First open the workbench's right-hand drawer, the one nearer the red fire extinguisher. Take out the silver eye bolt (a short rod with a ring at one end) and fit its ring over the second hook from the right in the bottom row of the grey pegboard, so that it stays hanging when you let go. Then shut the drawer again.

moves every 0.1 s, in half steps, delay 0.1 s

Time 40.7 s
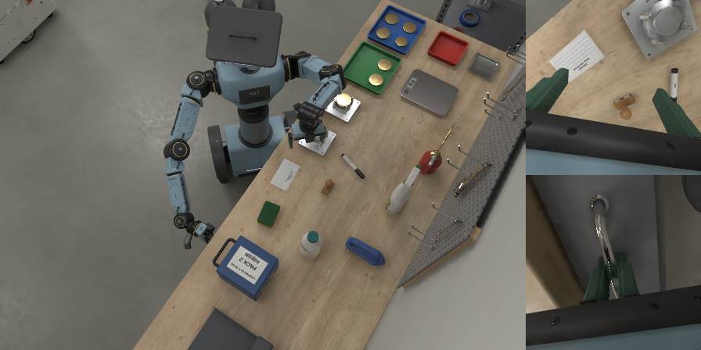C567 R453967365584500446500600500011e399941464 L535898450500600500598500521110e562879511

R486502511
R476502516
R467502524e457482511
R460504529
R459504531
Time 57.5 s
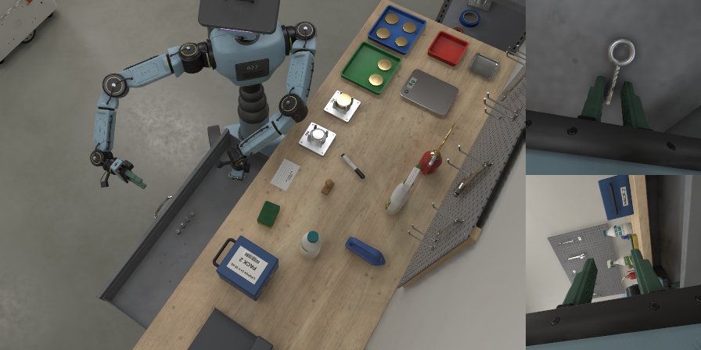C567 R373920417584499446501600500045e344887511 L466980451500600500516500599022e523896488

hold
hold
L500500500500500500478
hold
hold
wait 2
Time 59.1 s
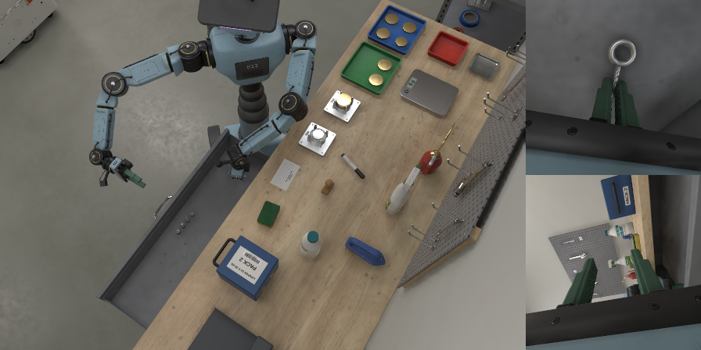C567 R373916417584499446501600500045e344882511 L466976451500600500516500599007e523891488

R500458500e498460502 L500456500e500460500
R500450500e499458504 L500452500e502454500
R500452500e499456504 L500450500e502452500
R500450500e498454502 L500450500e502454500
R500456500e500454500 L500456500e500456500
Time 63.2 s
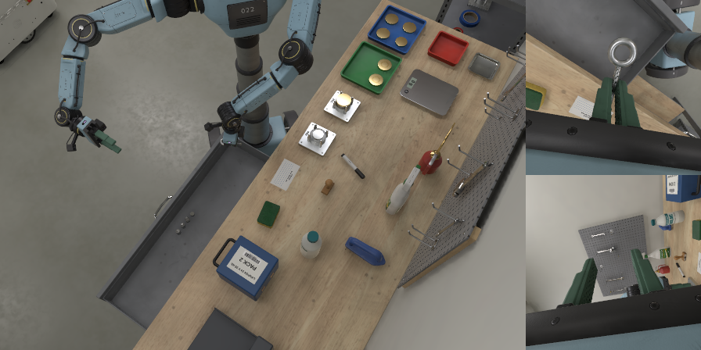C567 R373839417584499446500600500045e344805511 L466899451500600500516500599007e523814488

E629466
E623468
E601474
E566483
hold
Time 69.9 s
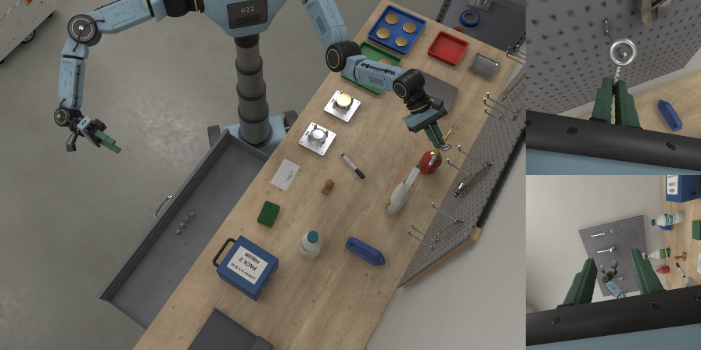C567 R373839417584499446500600500045e344805511 L632818405551555434414522453007e564823494

L505514488497498500500
L506516487
L506516487500500500500
L508516488
L505516488
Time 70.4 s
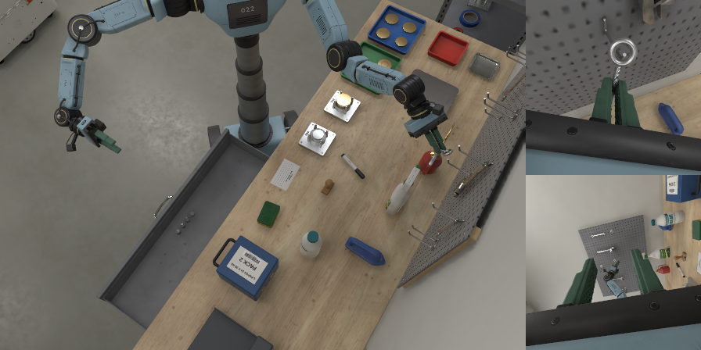C567 R373839417584499446500600500045e344805511 L633822402551554433415522452007e565822494

L503516490
L503514490
L502512491
L502508494
L501506496
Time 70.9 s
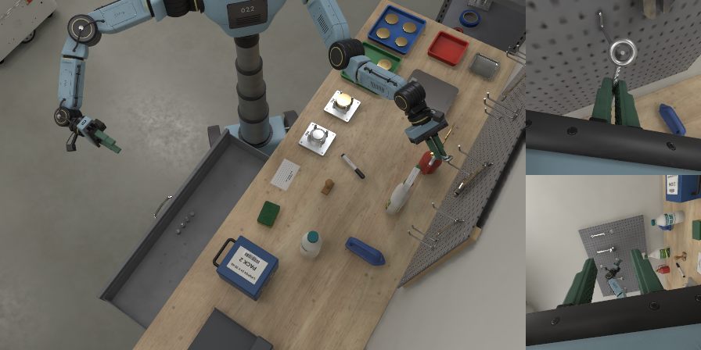C567 R373839417584499446500600500045e344805511 L634826399551554433415522452007e566820494

hold
L501500498
hold
hold
L503504500
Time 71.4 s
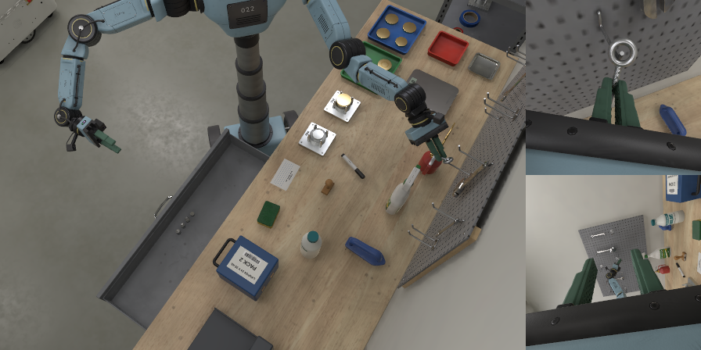C567 R373839417584499446500600500045e344805511 L634827398551554433415522452007e567819494

L504508498502500501500
L504512498
L504512498
L505512497497502497500
L505512494495502496500
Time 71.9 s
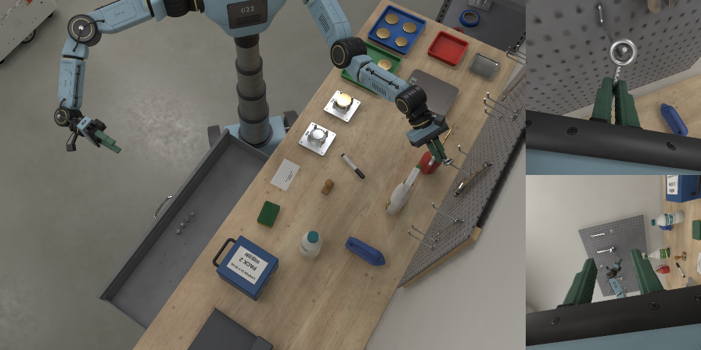C567 R373839417584499446500600500045e344805511 L636829398551555433415522453007e568819495

L508512494494502495500
L509510492490502494500
L511508491488502492500
L512506492489502491500
L512508492491502492500
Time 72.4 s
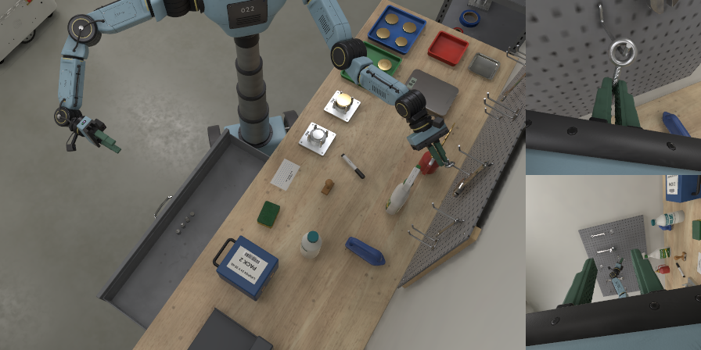C567 R373839417584499446500600500045e344805511 L638832396553546428415523452007e569823496

L511508491490502494500e498502499
L511508491491502495500e497496497
L508508491494502495500
L507508492495500496500
L504508495498500499500
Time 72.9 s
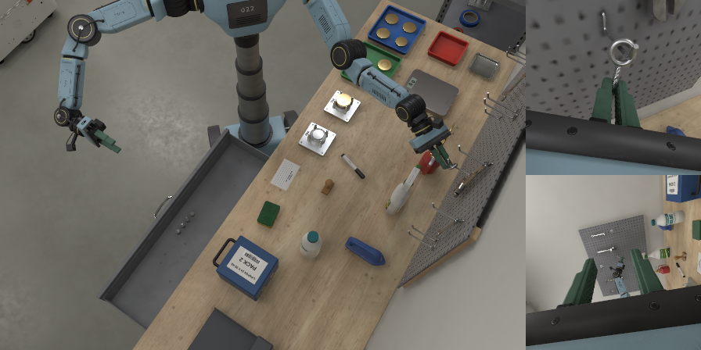C567 R373839417584499446501600500045e344805511 L641833394554535423416524451007e569823496

hold
hold
R501500498 L501512498
L503516497
hold
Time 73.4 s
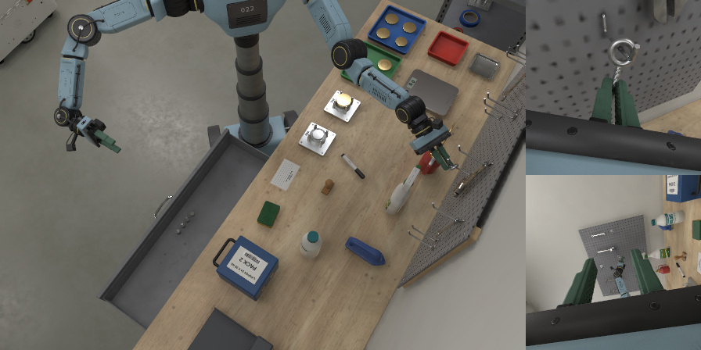C567 R373839417584499446501600500045e344805511 L641833393555533423416524451007e570822496

L501516498504500501540
L500514500504500501540
L500510500503500503540
hold
hold
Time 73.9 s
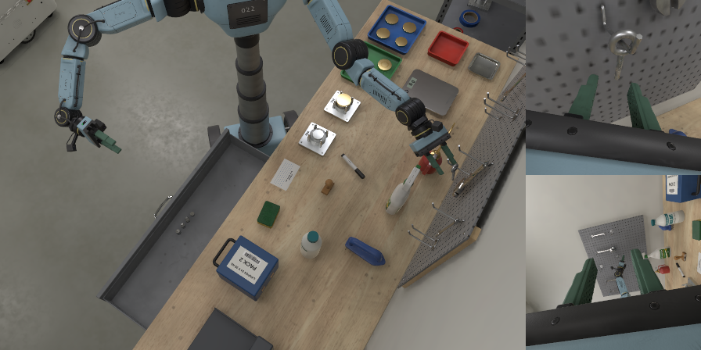C567 R373839417584500446500600500045e345805511 L641835393554534423416524451051e570823497

hold
hold
L498500506
L490498515
L483500523e466544500
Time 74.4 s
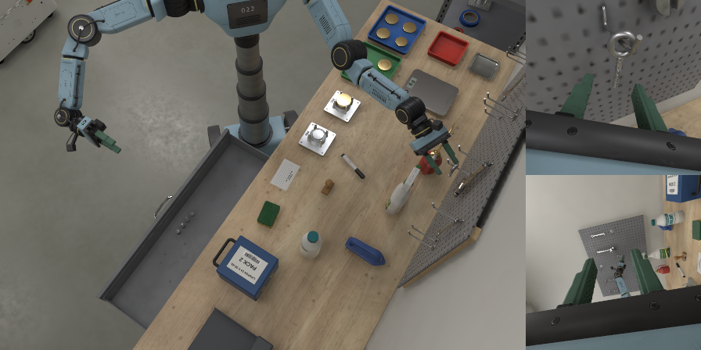C567 R373839417584499446500600500045e344805511 L640835394554535423416524451051e568826497

L478502529
L473502538
L467500545
L463500553
L460500556
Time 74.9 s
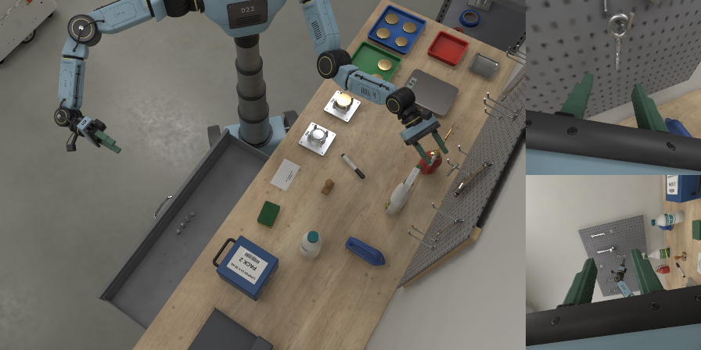C567 R373839417584499446500600500045e344805511 L632835406554535423416524451051e555842499

L459502554
L460504553e461548524
L467502545
L476498532
L489498516
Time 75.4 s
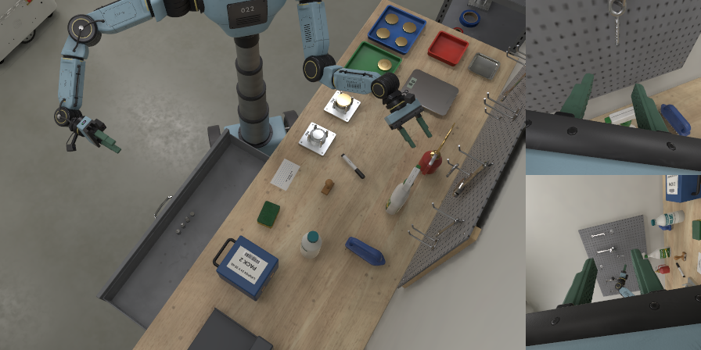C567 R373839417584499446500600500045e344805511 L623835419554534423416524451051e545853505

L496500505
hold
hold
E498500
E481501
E452501
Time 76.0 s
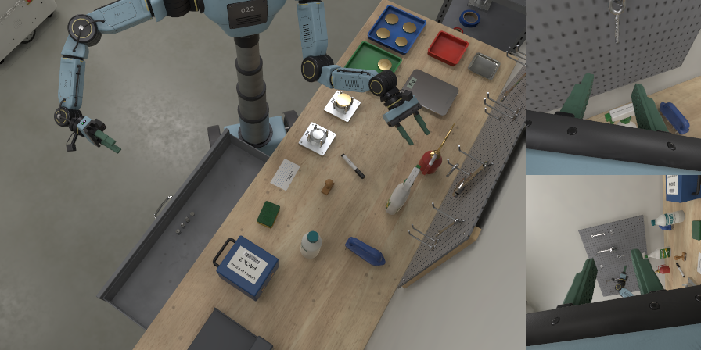C567 R373839417584499446500600500045e344805511 L622835420554535423416524451051e545853505

E419502
E399503
E397503
E417503
hold
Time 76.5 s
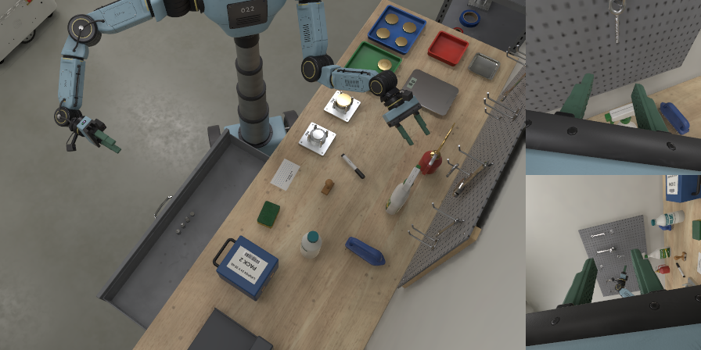C567 R373839417584499446500600500045e344805511 L623835419554535423416524451051e545853505

hold
hold
hold
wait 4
R500502500
R500504500e501506504
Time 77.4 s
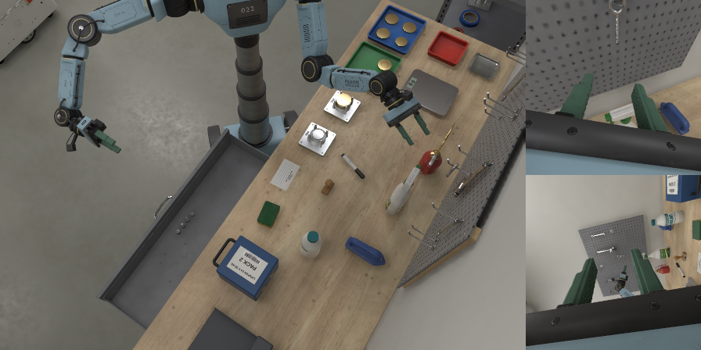C567 R373839417584499446500600500045e344805511 L623835419554535423416524451051e545853505

R500506500e499512504
R500510500e500512502
R500510500e500510500
R500512500e500512500 L500498500e503506496
R500516500e500516500 Le505508495
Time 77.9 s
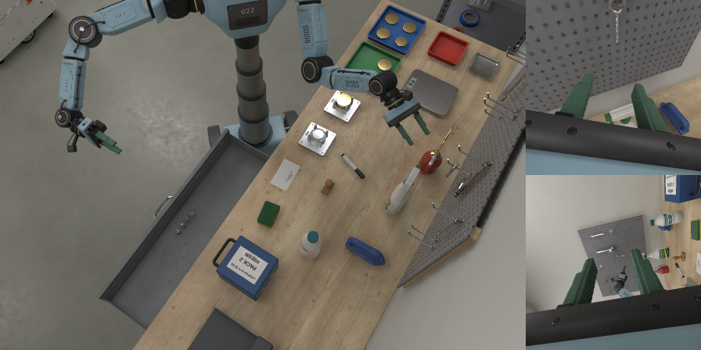C567 R373841417584499446501600500045e344808511 L623835419554535423416524451051e545854504

R500520500e500520500 Le505510495
R500520500e500520500 Le503510492
R500522500e500522500 Le503510490
R500524500e500526500 Le503512490
R500528500e500528502 Le505514491
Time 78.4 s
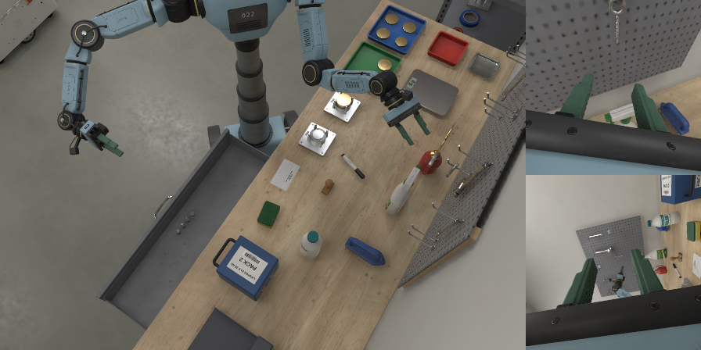C567 R373847417584499446501600500045e344814511 L623835419554535423416524451051e546858502

R500528500e500528502 Le505514491
R500530500e500530500 Le506514489
R500532500e500532500 Le506514489
R500534500e500534500 Le506514489
R500536500e500536502 Le508514489
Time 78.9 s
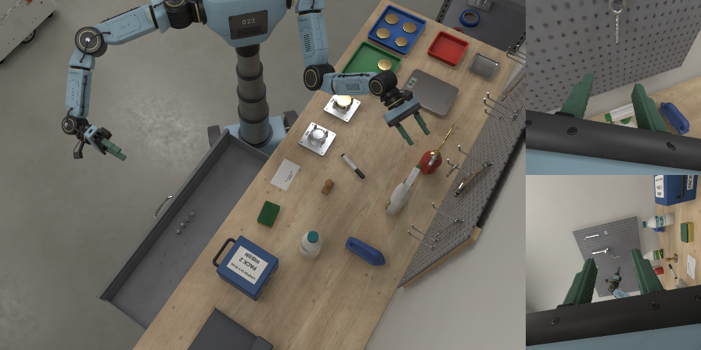C567 R373856417584499446501600500045e344823511 L622835419554535423416524451051e548862499

R500536500e500536500 Le508514487
R500538500e500538500 Le508514487
R500538498e500538500 Le508514487
R500542500e500540500 Le508514487
R500542500e500542500 Le508514487
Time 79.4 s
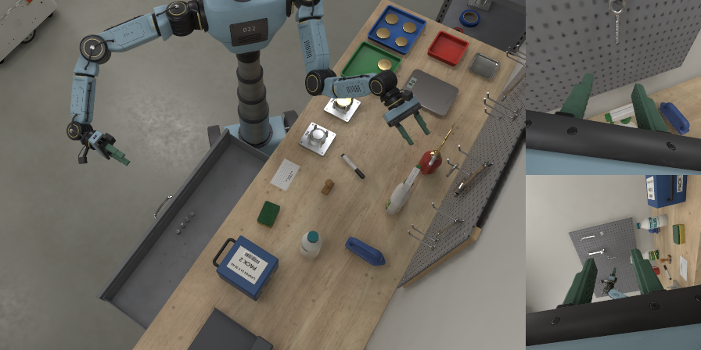C567 R373866417584500446500600500045e344833511 L623835419554535423416524451051e549866496

R500544500e500542500 Le510514487
R500544500e500544500 L500498500e510514489
R500544500e500542500 Le508512489
R498546500e500542500 Le508512489
R500544500e500544500 Le509512491
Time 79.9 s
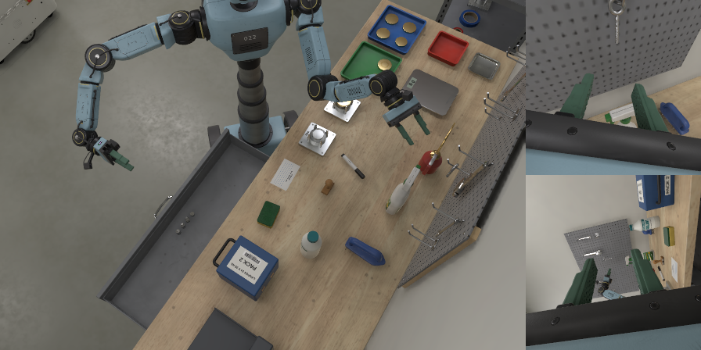C567 R373879417584500446500600500045e345845510 L623834419554535423416524451051e552870493

R500546500e500542498 Le509510491
R500546500e500542498 Le507510491
R500544500e500544500 Le507510491
R500548500e500546500 Le509510493
R500546500e500544500 Le509508493
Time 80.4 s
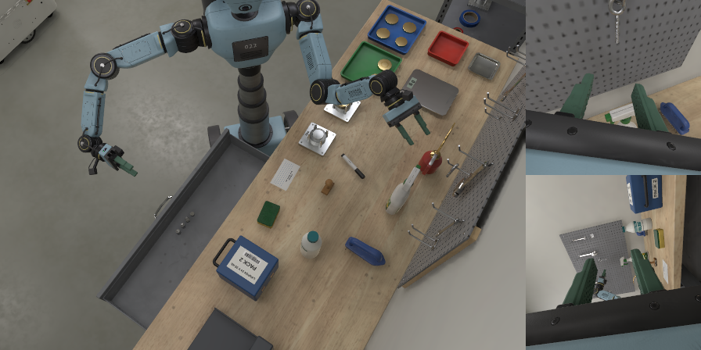C567 R373891417584499446501600500045e345857510 L623834419554535423416524451051e554872491

R500544500e500544502 L500500500e507508495
R500540500e500542502 Le507508495
R498542500e500540502 Le508506497
R500538500e500538500 Le508506497
R500540500e500538500 Le506506497
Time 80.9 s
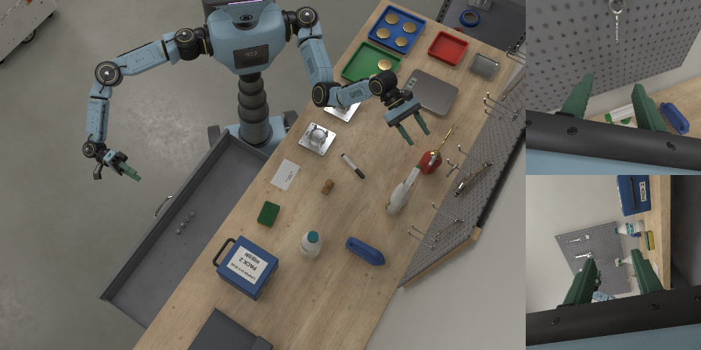C567 R373903417584500446500600500045e345869510 L623834419554535423416524451051e556874489

R500540500e500542502 Le506506499
R500542500e500544502 Le508504499
R500542500e500542502 Le508504501
R500542500e500540500 Le506504501
R500542500e500540500 Le506504503
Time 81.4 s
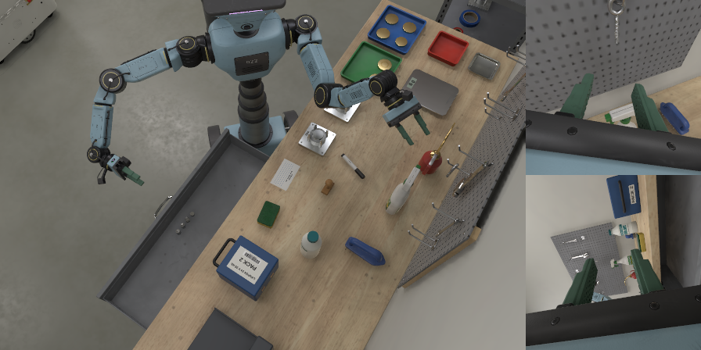C567 R373914417584499446500600500045e345880510 L623834419554535423416524451051e558876489

R500538500e500540502 Le508502503
R500536500e500538502 Le505502505
R500536500e500538502 L500500500e505502505
R500534500e500536502 Le505502507
R500532500e497536504 Le505500507
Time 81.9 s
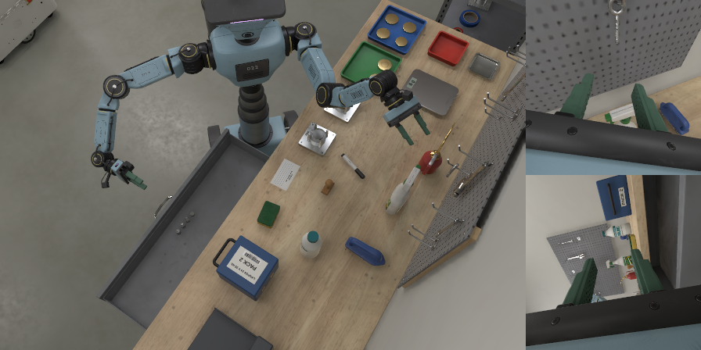C567 R373925417584499446500600500045e345891511 L623835419554535423416524451051e560876491

R500530500e497536504 Le505500509
R500530502e500532502 Le505500509
R500526500e500526502 Le505500509
R500524500e500524500 Le503500508
R500522500e500522500 Le503500508
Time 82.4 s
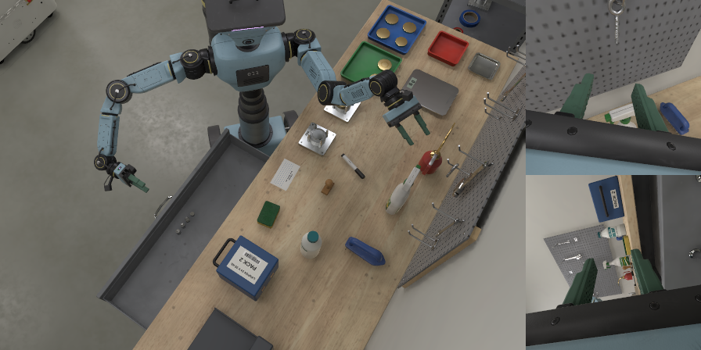C567 R373932417584499446500600500045e344899511 L623835419554535423416524451051e561875493

R500522500e500520500 L500502500e503500506
R500518500e500518500 Le503500506
R500516500e500516500
R500514500e500512500
R500512500e500510500
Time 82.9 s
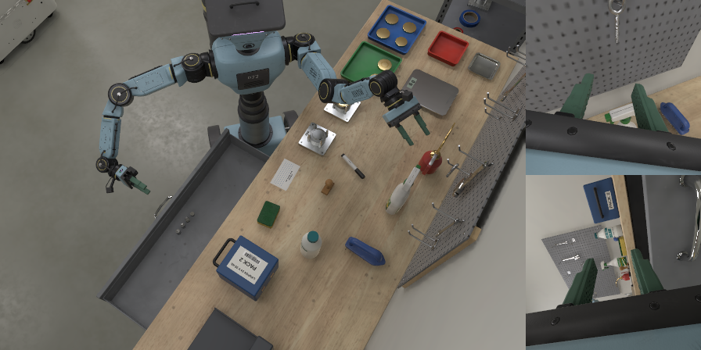C567 R373937417584499446500600500045e344904511 L623835419554535423416524451051e562875495

R500508498e502508500
R502506500
R500504500
hold
R500502500 L500502500
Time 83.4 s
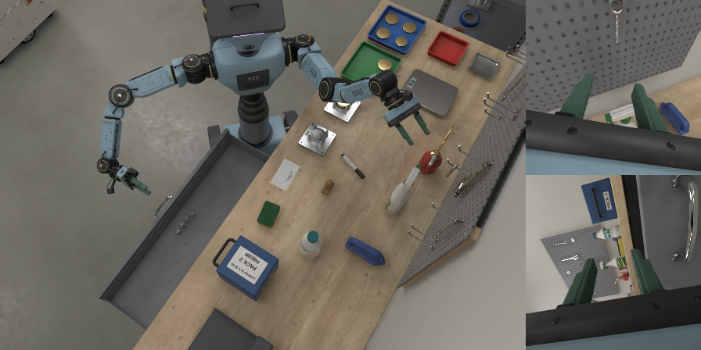C567 R373939417584499446500600500045e344905511 L623835419554534423416524451051e562875495

hold
hold
R500508502502502500500
R502518502502504502500
R504530503501504504500
R503538505501506504500
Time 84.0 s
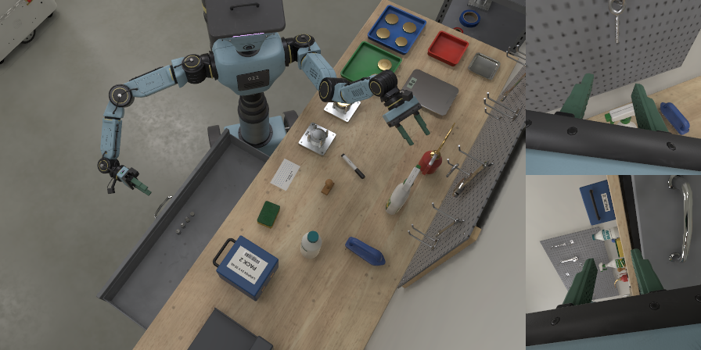C567 R373942417583501444499600501045e344906511 L623835419554535423416524451051e562875495

R503542505503508505500
R503542505503508506500
R504542503503508506500
R504542501503508506500
R502542500503508506500
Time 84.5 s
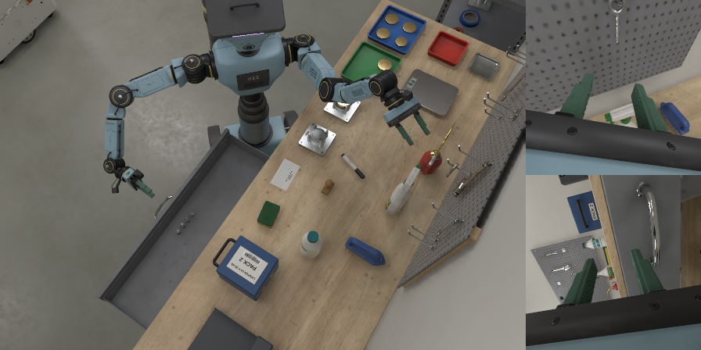C567 R374952418579506439495600503045e344907512 L623835419554535423416524451051e562875495

R502542498505508509500
R505544497505512509500
R507544495505512509500
R514536490505510509500
R521526483503508506500
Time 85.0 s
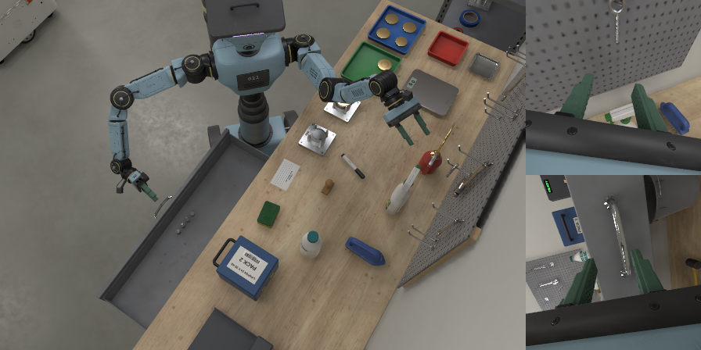C567 R376965417572515432487599509045e345908511 L623835419554535423416524451051e562875495

R525518477
R530512472
R528508470
R526506471
R521504479
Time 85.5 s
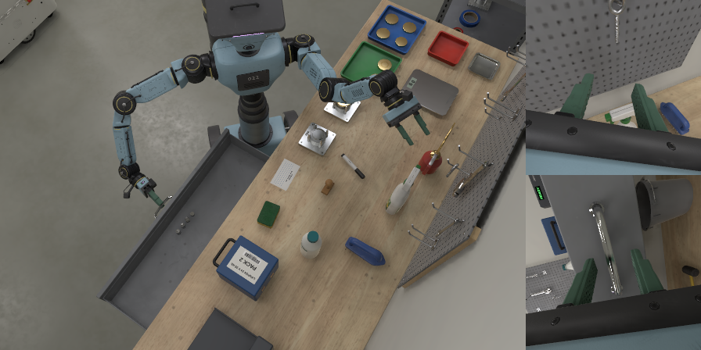C567 R383969410570517430486598510045e348910504 L623835419554535423416524451051e562875495

R514502484
R507500491
hold
hold
hold
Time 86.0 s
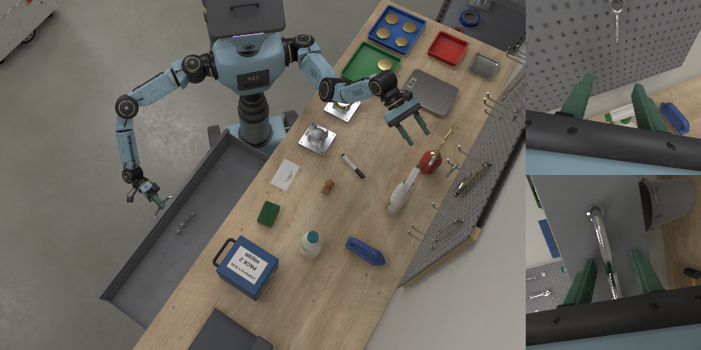C567 R386969407570517430486598510045e349911502 L623835419554535423416524451051e562875495

R500500500500500500494
hold
R500500500500500500494
hold
R500500500500500500494
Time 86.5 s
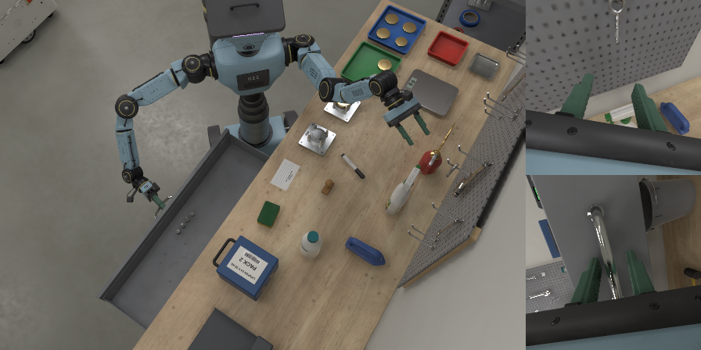C567 R386969407570517430486598510033e349911502 L623835419554535423416524451051e562875495

hold
R500500500500500500494
hold
R500500500500500500494
hold
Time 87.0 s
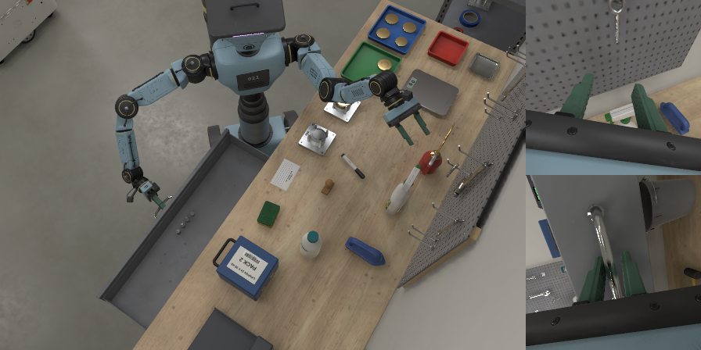C567 R386969407570517430486598510015e349911502 L623835419554535423416524451051e562875495

R500500500500500500494
hold
R498504500500500500496
hold
R502504498
R506504497
R513504492
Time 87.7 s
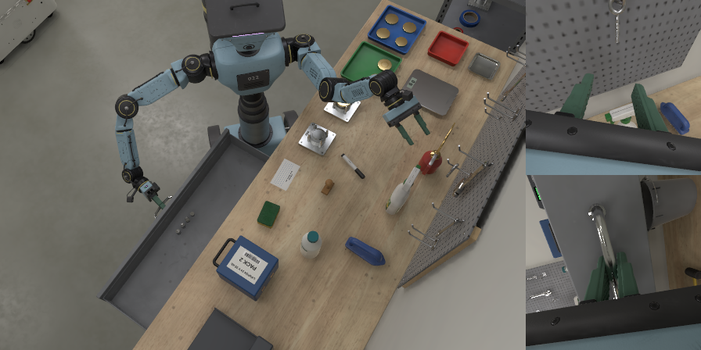C567 R386969407570517430486599510011e349911502 L622835420554534423416524451051e562875495

R522504485
R533504478
R538504475
R540506475
R539506477
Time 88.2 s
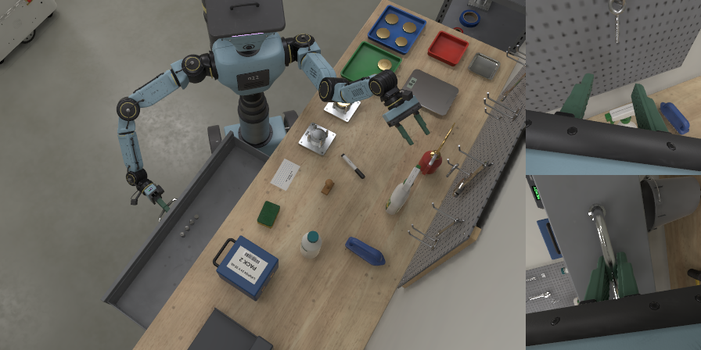C567 R393969403570516430486599510011e352912498 L623835420554534423416524451051e562875495

R540506475
R540506475
R540504475
R537502477
R537502477
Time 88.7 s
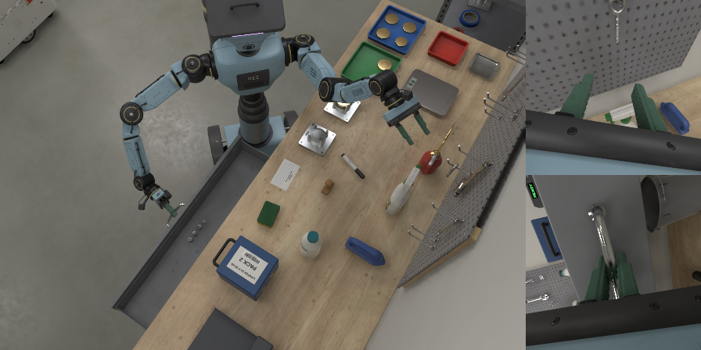C567 R401969397570517430486599510011e355913494 L622835420554534423416524451051e562875495

R540502475
R540500475
R540500475
R540500475
R540500475
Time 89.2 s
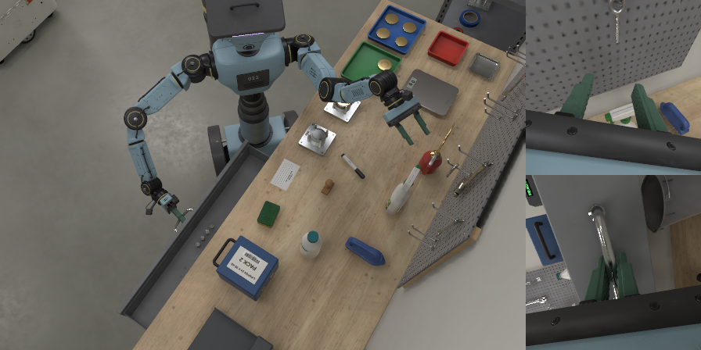C567 R410969392570517430486599510011e360915489 L622835420554534423416524451051e562875495

R540500475
R540500475e526500475
R540500475
R540500475
R540500475
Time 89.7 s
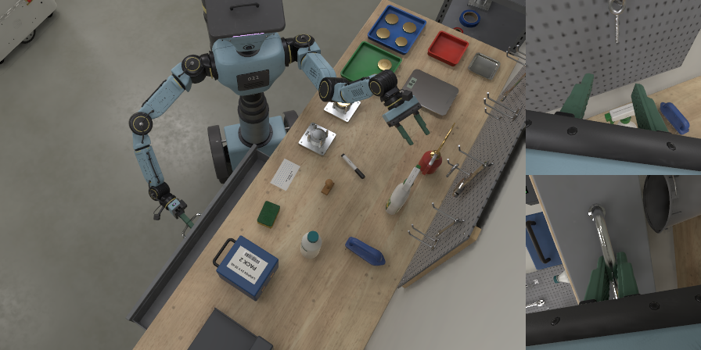C567 R419969386570517430486599510011e366916483 L622835420554534423416524451051e562875495

R537500477
R537500477
R535500479
R537500477
R540500475
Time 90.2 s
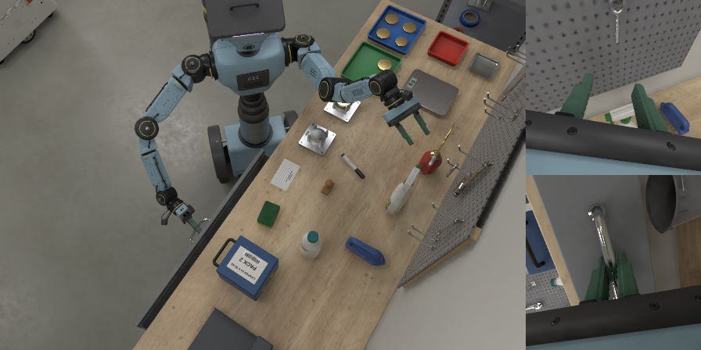C567 R428969380570517430486599510011e372918478 L622835420554534423416524451051e562875495

R542500475
R540502475
R538500475
R538500473
R538500473
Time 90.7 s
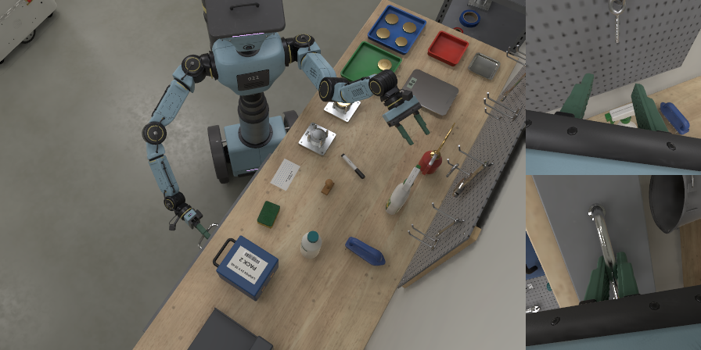C567 R437969374570517430486599510011e381920473 L622835420554534423416524451051e562875495

R538502473
R538502475
R538502475
R535504477
R533504478
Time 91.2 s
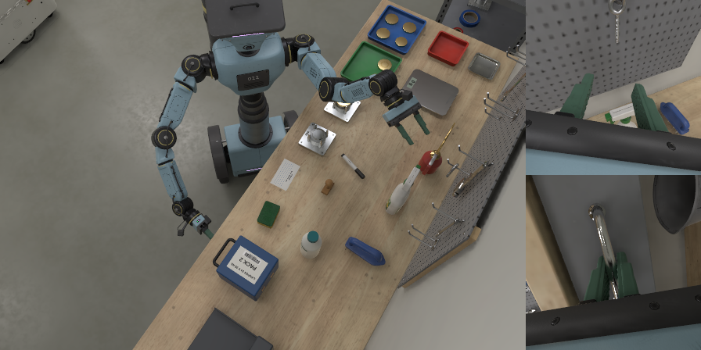C567 R446969368570516431486599510011e391922469 L623835420554534423416524451051e562875495

R528504484
R524504487
R519502491
R515502494
R508502497
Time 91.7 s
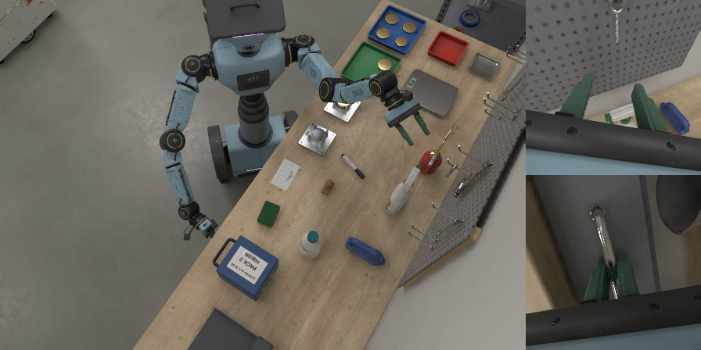C567 R452969365570517430486599510011e398924467 L623835419554535423416524451051e562875495

hold
R508502497
hold
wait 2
R508502497500500502534
hold
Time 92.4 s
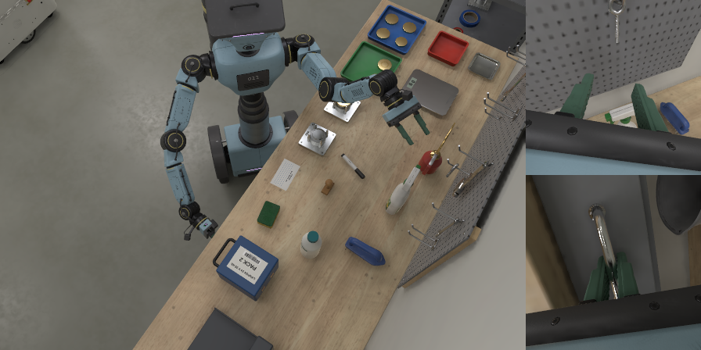C567 R452969365570517430486599510011e398924467 L622835420554534423416524451051e562875495

hold
R500500500
hold
hold
R495498503
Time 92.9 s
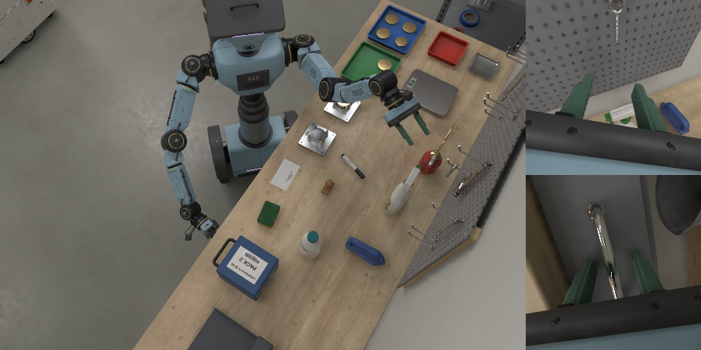C567 R453969365570517430485598510045e399924467 L623835419554535423416524451051e562875495

R488496511
R479494519e461486507
R472494528e448480513
R465492538
R458490543
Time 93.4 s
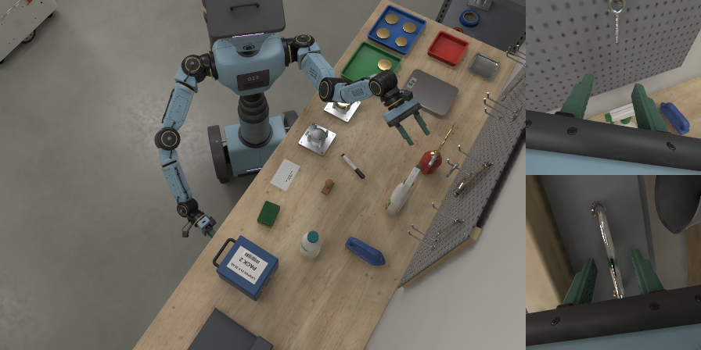C567 R448968370569517430485598510045e387920470 L623835419554535423416524451051e562875495

R454488544500498500515
R451486548
R451484550500500500540
R451486548500500500540
R456490542500500498536
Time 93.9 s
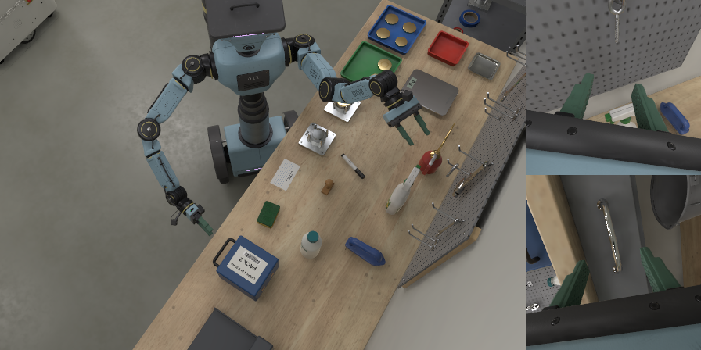C567 R435964383569517430485598510082e368916481 L623835419554535423416524451051e562875495

R463494535
R474496527500498500500
R483496518
R490498511e494490503
hold
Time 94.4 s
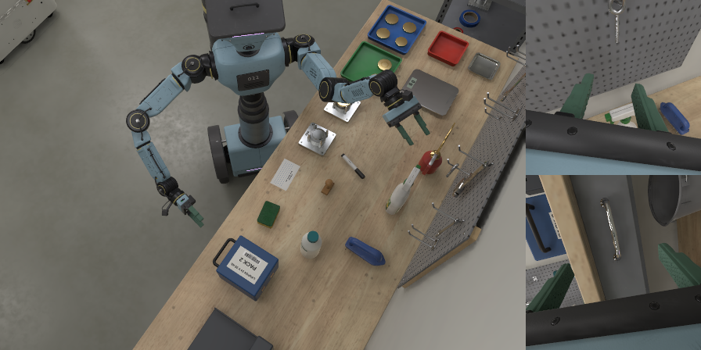C567 R427962390570517430486598510110e361914486 L623835419554535423416524451051e562875495

hold
hold
hold
hold
hold
